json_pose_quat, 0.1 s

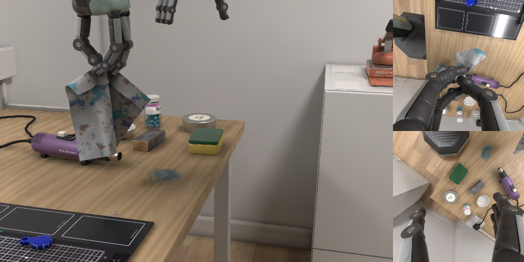R 549 110 289, 0 0 -100, 0 100 0, 126, tips 0 -75 145, 23 74 147, 0 74 147, -23 74 147. L 392 374 224, 0 0 -100, 67 74 0, 0, tips 0 5 143, 23 6 142, 0 -11 148, -23 8 141. Camera -371 639 366, 82 -48 -31, -50 -86 -1
{"right": {"position": [0.549, 0.110, 0.289], "rotation": [0.001, 0.000, -1.000, 0.001], "gripper": 0.126, "thumb": [0.000, -0.075, 0.145], "index": [0.023, 0.074, 0.147], "middle": [0.000, 0.074, 0.147], "ring": [-0.023, 0.074, 0.147]}, "left": {"position": [0.392, 0.374, 0.224], "rotation": [0.002, -0.358, -0.934, -0.001], "gripper": 0.000, "thumb": [0.000, 0.005, 0.143], "index": [0.023, 0.006, 0.142], "middle": [0.000, -0.011, 0.148], "ring": [-0.023, 0.008, 0.141]}}

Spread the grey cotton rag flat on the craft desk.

{"right": {"rotation": [0.001, 0.001, -1.000, 0.001]}, "left": {"position": [0.395, 0.379, 0.226], "rotation": [0.001, -0.364, -0.931, -0.003], "thumb": [0.000, -0.012, 0.133], "middle": [0.000, 0.004, 0.142]}}
